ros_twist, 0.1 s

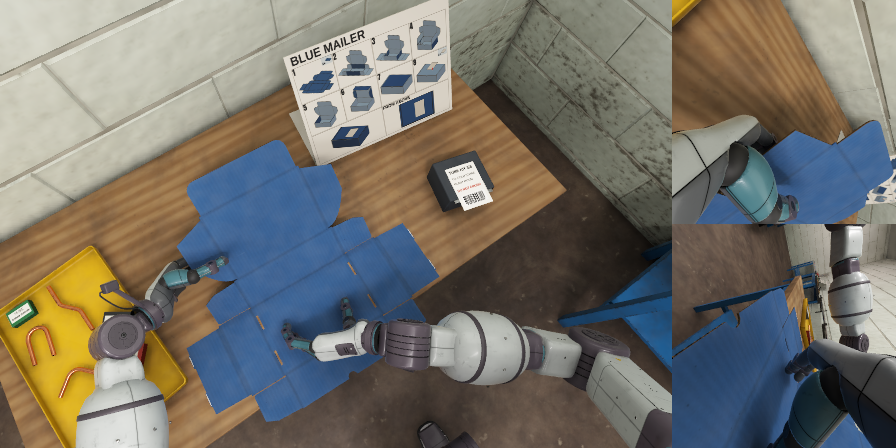R 595 35 19, 71 -3 -70, 8 100 4, 119, tips 21 -14 152, 30 131 153, 6 130 155. L 822 151 100, -10 -99 -8, -63 0 78, 40, tips 21 -28 153, 30 -88 154, 6 -88 154. Base. Camera 483 57 978, 28 -18 -94, -56 -83 0

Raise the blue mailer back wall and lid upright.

right_twist: {linear: {x: 0.000, y: 0.000, z: 0.000}, angular: {x: 0.00, y: 0.00, z: 0.00}}
right_gripper: {position: 0.109}
right_thumb: {thumb_x: 0.000, thumb_y: 0.000, thumb_z: 0.000}
right_index: {index_x: 0.000, index_y: 0.000, index_z: 0.000}
right_middle: {middle_x: 0.000, middle_y: 0.000, middle_z: 0.000}
left_twist: {linear: {x: 0.006, y: 0.086, z: 0.013}, angular: {x: 0.00, y: 0.00, z: 0.00}}
left_gripper: {position: 0.040}
left_thumb: {thumb_x: 0.000, thumb_y: 0.000, thumb_z: 0.000}
left_index: {index_x: 0.000, index_y: 0.000, index_z: 0.000}
left_middle: {middle_x: 0.000, middle_y: 0.000, middle_z: 0.000}
cmd_vel: {linear: {x: 0.000, y: 0.000}, angular: {z: 0.00}}
